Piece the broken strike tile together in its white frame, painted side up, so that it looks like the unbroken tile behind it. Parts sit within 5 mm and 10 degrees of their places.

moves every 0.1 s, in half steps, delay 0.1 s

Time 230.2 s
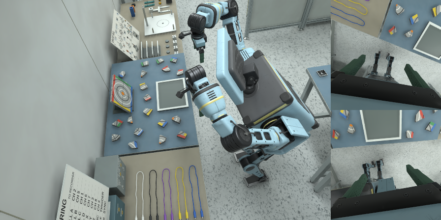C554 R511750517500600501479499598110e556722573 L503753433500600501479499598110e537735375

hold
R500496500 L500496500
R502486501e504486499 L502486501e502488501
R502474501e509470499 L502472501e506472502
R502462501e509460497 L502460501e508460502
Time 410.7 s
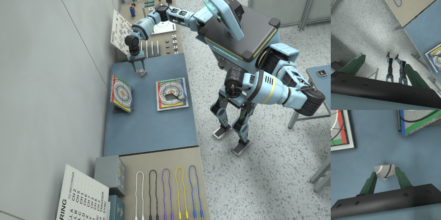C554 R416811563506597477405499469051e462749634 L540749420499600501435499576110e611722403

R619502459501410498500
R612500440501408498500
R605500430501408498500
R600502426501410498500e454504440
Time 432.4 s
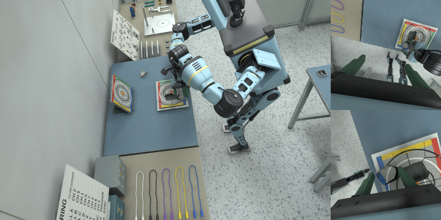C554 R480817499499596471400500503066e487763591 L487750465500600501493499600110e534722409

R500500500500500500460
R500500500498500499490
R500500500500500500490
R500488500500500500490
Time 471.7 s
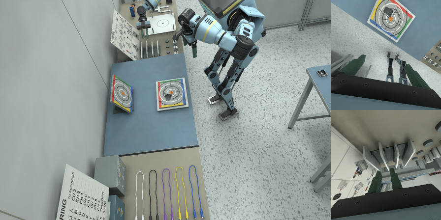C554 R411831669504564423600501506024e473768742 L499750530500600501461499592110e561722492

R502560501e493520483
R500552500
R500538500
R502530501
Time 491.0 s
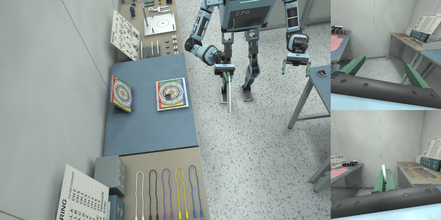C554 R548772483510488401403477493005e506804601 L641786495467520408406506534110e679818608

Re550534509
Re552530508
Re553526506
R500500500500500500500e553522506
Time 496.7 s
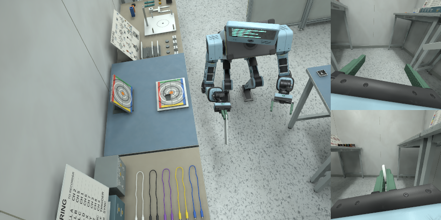C554 R548866483509489401403477493005e528919597 L642880495467521408406506534110e683919600

R500522500e500532494 L500524500e500532492
R500516500e499520498 L499516502e501520496
R499510502e500512500 L499510502e502510501
Re501506502
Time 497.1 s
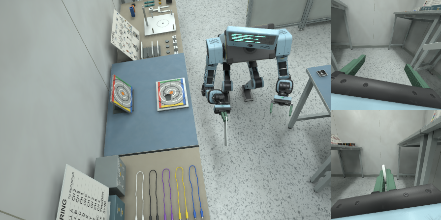C554 R548871483509488401403477494005e528926597 L642885495467520408406506534110e684926598

L500504500
hold
hold
hold
R500508500e500506500 L500508500e506504500
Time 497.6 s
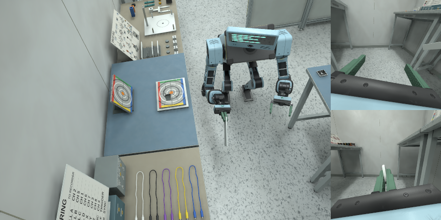C554 R548872483509488401403477494005e528926597 L641886495467520408406506534110e684926599

R501520498e500516500 L501518498e511514499
R501526498e501522502 L501526498e510518501
R500522500e501518504 L500524500e510516503
R499510502 L499512502e507508504
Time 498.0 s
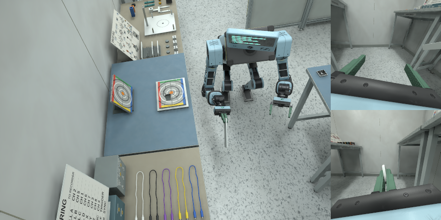C554 R548877483509488401403477494005e528930597 L642891495467520408406506534110e686929599

hold
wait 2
B501499500
B504495501
R500502500 B510487503
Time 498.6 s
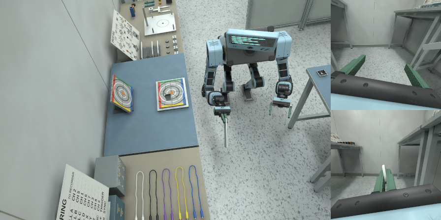C554 R548877483509488401403477494005e527930597 L641891495467520408406506534110e686930598

B516479505
B520474506
B522471506
B523471507
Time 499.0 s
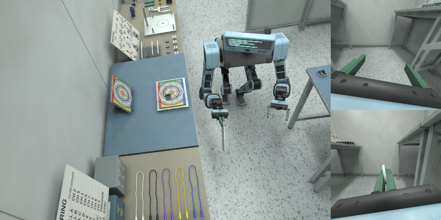C554 R541877475511488401403477492005e518931587 L635891488469520407406506533110e676930591

B521474506
B516479505
B510487503
B505495502
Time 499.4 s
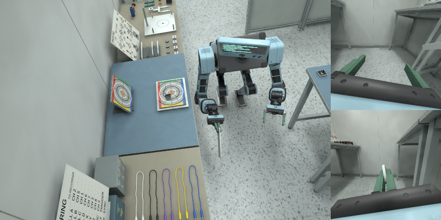C554 R534877465513488401403477490005e510930578 L627891480471520407405506531110e668930585

B506500500
B514501500
B525500500
B536499500
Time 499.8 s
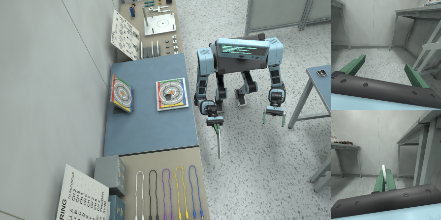C554 R534877462513488402403477490005e510930575 L627891477471520406405506531110e668930582

B545499499
B552499499
B558499500
B562499500
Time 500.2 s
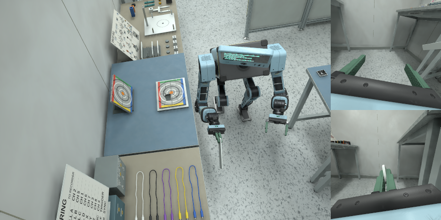C554 R534877440513488401403477490005e511930550 L627891454470520407405506531110e669930556

B564499500
B565499500
B565499500
B563499499
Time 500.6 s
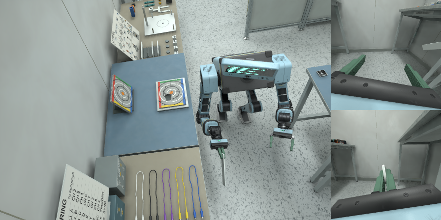C554 R535877411513488401403477490005e512930521 L629891425470520407405506531110e670930527

B558499499
B553499500
B545499500
B537500500
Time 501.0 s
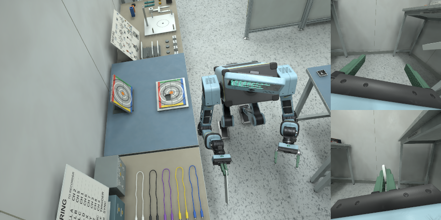C554 R536877386512488401403477490005e513930497 L629891400470520407405506531110e671930503

B528500500
B518500500
hold
hold
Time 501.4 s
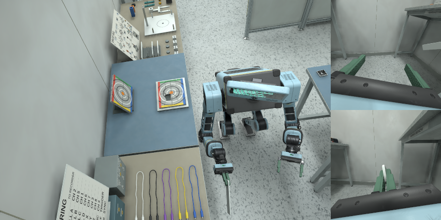C554 R536877375512488401403477491005e513930488 L630891389470520407405506532110e671930495

hold
hold
hold
hold
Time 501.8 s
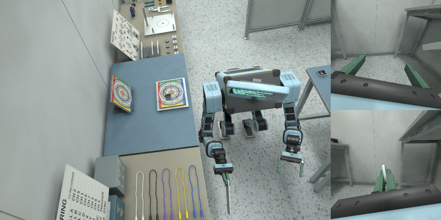C554 R536877375512488401403477491005e513931489 L630891390470520407405506531110e671930495

R497512510502500499500
R495528522506502500500
R494548534511502499500
R490562545515504498500
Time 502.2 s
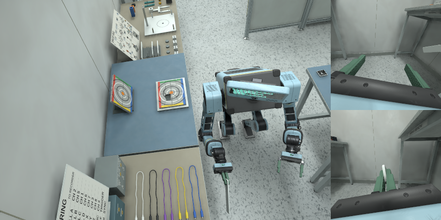C554 R536883380511493401403478490005e513932495 L630891390470520407405506531110e671930495

R486582559520504498500
R485596569521504498500
R484602573524506497500
R483602574524506497500
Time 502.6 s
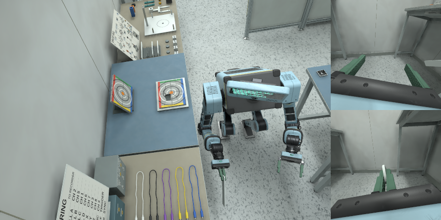C554 R532903394508510401402482490005e513936515 L630891390470520407405506532110e671930495

R485602575524506497500
R485602575524506497500
R483602574526504497500
R483602576525504499500
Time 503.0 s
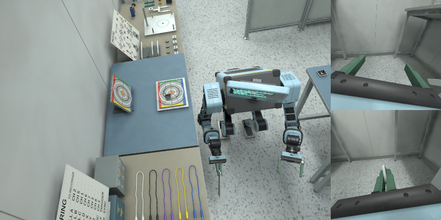C554 R529926411505528404401486491005e514934536 L630891390470520407405506532110e671930495

R485602577523506499500
R485602577524506497500
R482600580526506497500
R479598583528506498500
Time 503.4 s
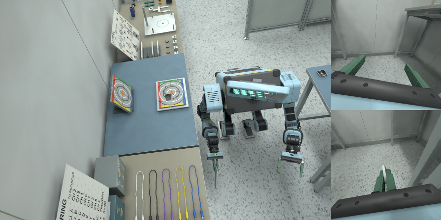C554 R525949428501546411401489493005e515928553 L630891390470520407405506531110e671930495

R471590587527506502500
R466584590524506505500
R456574595521504515500
R449564599518504524500
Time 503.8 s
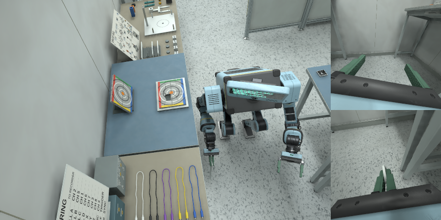C554 R517968448495561421401485495005e515920567 L630891390470520407405506531110e671930495

R439550598516504530500
R427540595515506532500
R413536584514506529500
R400532574512504529500
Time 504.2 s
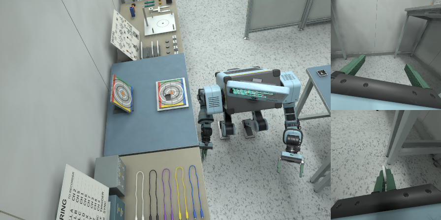C554 R504977466479566428406466495005e519912576 L630891390470520407405506531110e671930495

R390526558508502530500
R385522546504502528500
R381520535502504528500
R377518525500502527500
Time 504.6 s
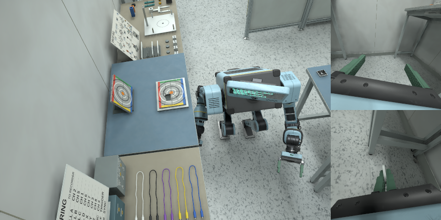C554 R476983478462562431417444495005e517909580 L630891390470520407405506531110e671930495

R377516519501502525500
R380514516501502523500
R398510513500502521500
R415510512501502517500
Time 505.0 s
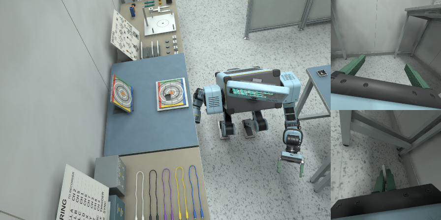C554 R450986482451554432428430496005e512913574 L630891390470520407405506531110e671930495

R439508508500502513500
R458504506500502508500
R480502504
hold
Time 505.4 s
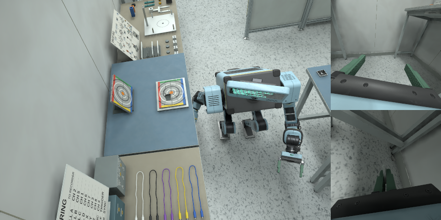C554 R440987483447551432433426497005e510916570 L630891390470520407405506531110e671930495

hold
hold
B503499500
B513494501
B528488501
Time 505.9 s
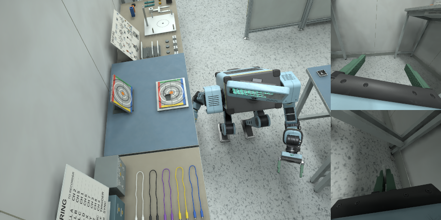C554 R440987482447551432433426497005e510916570 L629891389470520407405506531110e671930495

R499502498502500501500 B541483501
B549480502
B550479502
B546481502
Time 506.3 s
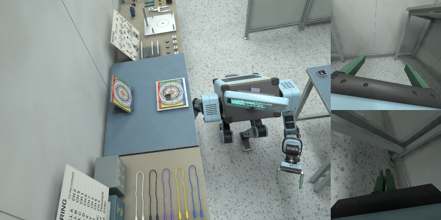C554 R433987460447552432433426496005e502916547 L622891367471520406405506531110e664930473

B538485502
B526490501
B511496500
hold
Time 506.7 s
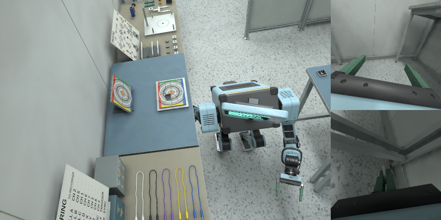C554 R429988446448552432433426495005e497916534 L619891354471520406405506531110e660930460

hold
hold
hold
hold
R492504512497498497500
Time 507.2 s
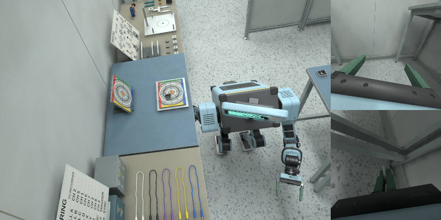C554 R429987447447551432433426496005e498916535 L619891355471520406405506531110e660930461

R483508528494494492500
R471514546492492485500
R463518558489490482500
R462520564487488479500
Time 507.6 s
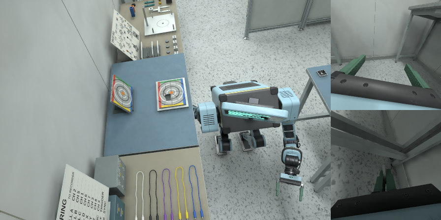C554 R424990454455552427427431496005e490911537 L619891355471520406405506531110e660930461

R464518562487490479500
R470512549490492484500
R479508535495494490500
R488504517497498495500
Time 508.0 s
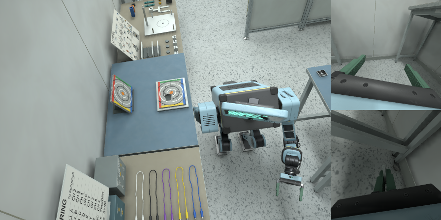C554 R417993466468551420419441495005e481909535 L619891355471520406405506531110e660930461

R496502505
hold
hold
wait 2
B507496500
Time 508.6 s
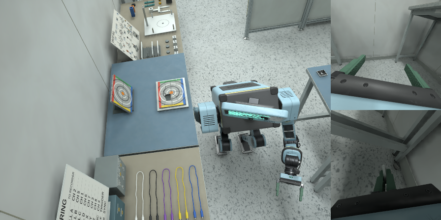C554 R416994468469551419418443495005e481909534 L619891355471520406405506531110e660930461

B517491501
B522488502
B516491501
hold
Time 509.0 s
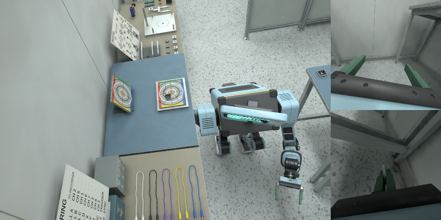C554 R413994460469551419418443495005e477909526 L616891348472520406405506530110e656930454

hold
hold
hold
hold
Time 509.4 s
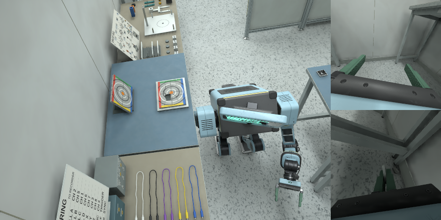C554 R413994460469551419418443495005e477909527 L616891348471520406405506530110e656930454

R489502488502502501500
R479504473503504503500
R466506454507508504500
R453508442509510505500
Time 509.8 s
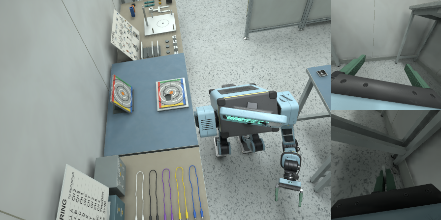C554 R410994457468551420419442496005e476910525 L616891348471520406405506530110e656930454

R438512422510512507500
R430514414512514508500
R435512417512514508500
R447510434510512507500
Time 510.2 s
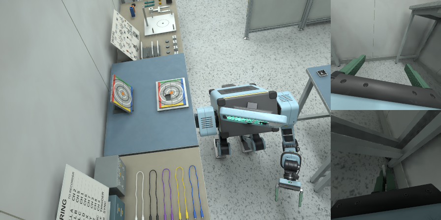C554 R396997438457556429422438499005e466914508 L616891348471520406405506530110e656930454

R462506453507508504500
R474504469506506502500
R488502484
hold
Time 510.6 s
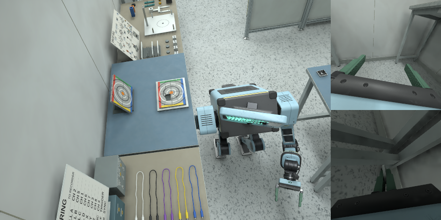C554 R388998430452558434423436500005e462915500 L616891348471520406405506530110e656930454

R500500500
hold
hold
R498502501499500502500
R497506503
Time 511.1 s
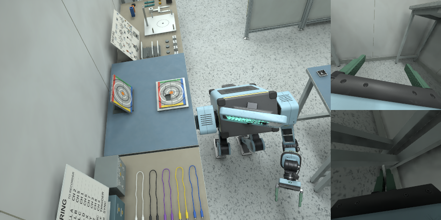C554 R388999429451558435424436500005e462916499 L616891348471520406405506530110e656930454

R496510505500498500500
R494510505
R495508503
R497508503
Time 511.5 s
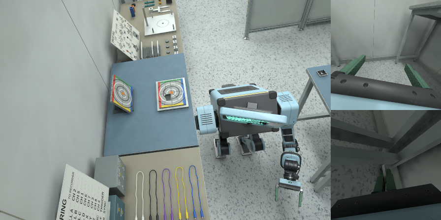C554 R387999430452558434424435499005e462917496 L616891348471520406405506530110e656930454

R498510501499500502500
R498512499
R498512501
R498510499
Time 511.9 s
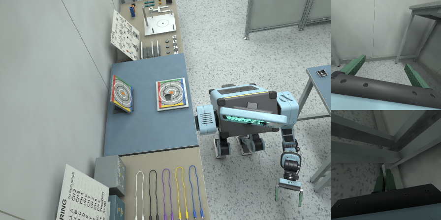C554 R386999430451557434424435499005e463919492 L616891348471520406405506530110e656930454

R498510499
R500510500
R500510500
R500512500
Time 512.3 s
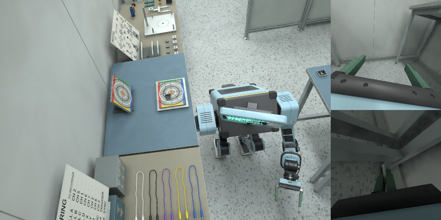C554 R386999430451557434424435499005e463920488 L616891348471520406405506530110e656930454

R500512500
R500510500
R500500500
R502498501
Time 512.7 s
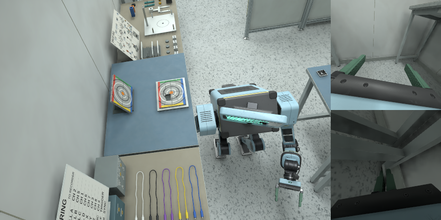C554 R386999430450556434425434500005e463920486 L616891348471520406405506530110e656930454

hold
R500500500
hold
hold
R502500501
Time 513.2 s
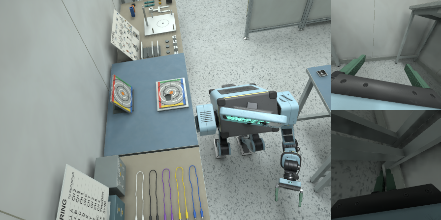C554 R386999430451557434424435500005e463920486 L616891348471520406405506530110e656930454

R504496501501498498500
R506494500
R506494500
R511496499
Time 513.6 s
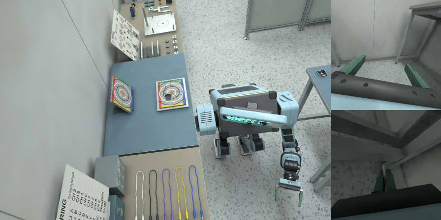C554 R387999430452558434424435499005e463919489 L616891348471520406405506530110e656930454

R510498501500500500500
R513500500
R512502502
R512500502
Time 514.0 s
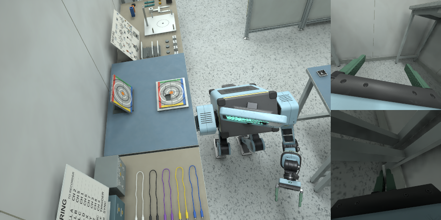C554 R389999430452558434424435499005e465920493 L616891348471520406405506530110e656930454

R511500499
R511500499
R512500502
R512500502501498498500
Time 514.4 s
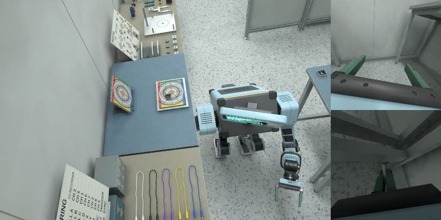C554 R392999430452558434424435499005e466920495 L616891348471520406405506530110e656930454

R513500500
R511500499
R511500504
R512500502
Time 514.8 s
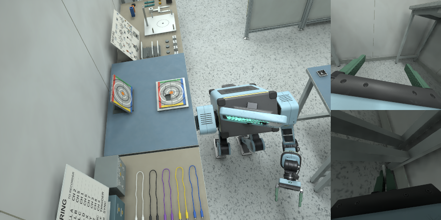C554 R394999430453558434424435498005e467920498 L616891348471520406405506530110e656930454

R510500501
R511500499498498499500
R512500502
R512500502501498498500
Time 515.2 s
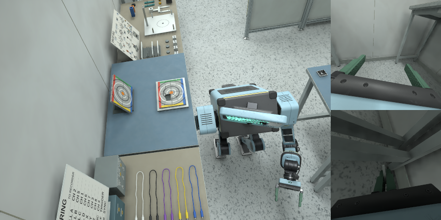C554 R397999430453558433424435498005e469920500 L616891348471520406405506530110e656930454

R510500501
R511500504500498500500
R511500504
R511500504499498498500
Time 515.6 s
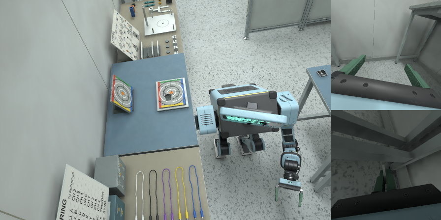C554 R399999431454558433424435496005e470920502 L616891348471520406405506530110e656930454

R511500504
R511502504500498500500
R512500502
R512500502500498500500
